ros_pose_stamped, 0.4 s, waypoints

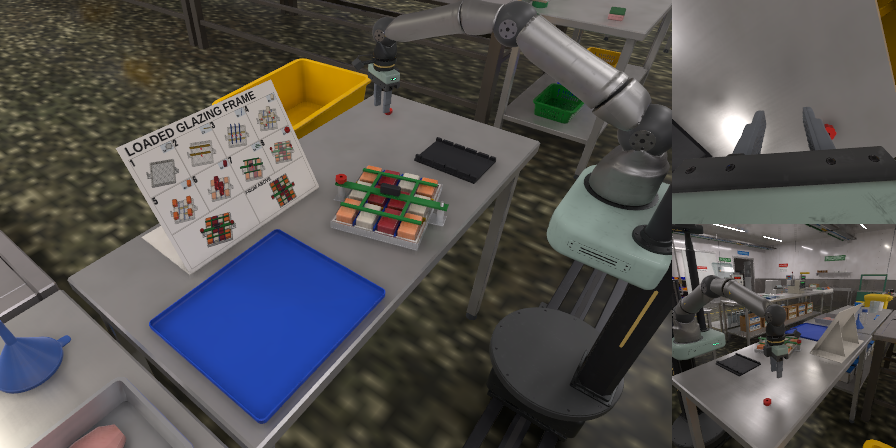R 737 15 78, 0 0 -100, 91 -42 0, 43. Base. Camera -4 1151 749, 48 -59 -65, -78 -63 -1
pose: {position: {x: 0.7369, y: 0.0146, z: 0.0781}, orientation: {x: 0.844, y: 0.537, z: 0.001, w: 0.001}}
gripper: {position: 0.0431}
base: {forward: 0.0000, left: 0.0000, turn_left: 0.000}

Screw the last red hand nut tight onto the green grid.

pose: {position: {x: 0.7659, y: -0.0640, z: 0.0575}, orientation: {x: 0.732, y: 0.681, z: -0.001, w: 0.000}}
